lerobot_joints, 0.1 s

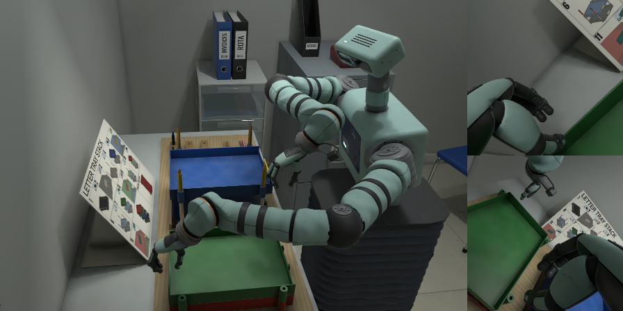R joints 120 2 -65 86 115 -131 148, 358 209 258, 0 -2 -100, 100 7 0, 28, tips 13 19 104, 17 60 105, 3 59 105. L joints 80 70 -69 75 91 -62 50, 661 372 131, 0 -1 -100, -100 -6 0, 28, tips 13 -19 104, 18 -60 105, 4 -59 105. Torso joints 217. Base. Camera 564 1072 888, -7 -85 -53, -100 6 3
{"right_j1.pos": 119.7, "right_j2.pos": 1.9, "right_j3.pos": -64.5, "right_j4.pos": 85.9, "right_j5.pos": 115.3, "right_j6.pos": -130.8, "right_j7.pos": 148.2, "right_grip.pos": 35, "right_thumb_x.pos": 12.7, "right_thumb_y.pos": 18.9, "right_thumb_z.pos": 104.0, "right_index_x.pos": 17.5, "right_index_y.pos": 59.9, "right_index_z.pos": 105.0, "right_middle_x.pos": 3.1, "right_middle_y.pos": 59.5, "right_middle_z.pos": 105.0, "left_j1.pos": 79.6, "left_j2.pos": 69.8, "left_j3.pos": -69.3, "left_j4.pos": 74.5, "left_j5.pos": 91.0, "left_j6.pos": -61.9, "left_j7.pos": 49.5, "left_grip.pos": 35, "left_thumb_x.pos": 12.9, "left_thumb_y.pos": -19.1, "left_thumb_z.pos": 104.3, "left_index_x.pos": 17.9, "left_index_y.pos": -59.8, "left_index_z.pos": 105.4, "left_middle_x.pos": 3.7, "left_middle_y.pos": -59.4, "left_middle_z.pos": 104.9, "t1.pos": 217.1, "forward.pos": 0.0, "left.pos": 0.0, "turn_left.pos": 0.0}

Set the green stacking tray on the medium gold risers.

{"right_j1.pos": 116.3, "right_j2.pos": -0.9, "right_j3.pos": -68.9, "right_j4.pos": 86.2, "right_j5.pos": 107.6, "right_j6.pos": -124.8, "right_j7.pos": 148.1, "right_grip.pos": 35, "right_thumb_x.pos": 12.8, "right_thumb_y.pos": 18.6, "right_thumb_z.pos": 104.1, "right_index_x.pos": 17.4, "right_index_y.pos": 60.0, "right_index_z.pos": 105.0, "right_middle_x.pos": 3.1, "right_middle_y.pos": 59.2, "right_middle_z.pos": 105.0, "left_j1.pos": 80.0, "left_j2.pos": 70.0, "left_j3.pos": -69.2, "left_j4.pos": 74.8, "left_j5.pos": 91.1, "left_j6.pos": -62.3, "left_j7.pos": 49.7, "left_grip.pos": 35, "left_thumb_x.pos": 13.1, "left_thumb_y.pos": -19.1, "left_thumb_z.pos": 104.3, "left_index_x.pos": 17.7, "left_index_y.pos": -60.2, "left_index_z.pos": 104.6, "left_middle_x.pos": 3.7, "left_middle_y.pos": -59.5, "left_middle_z.pos": 104.9, "t1.pos": 214.9, "forward.pos": 0.0, "left.pos": 0.2, "turn_left.pos": 0.0}
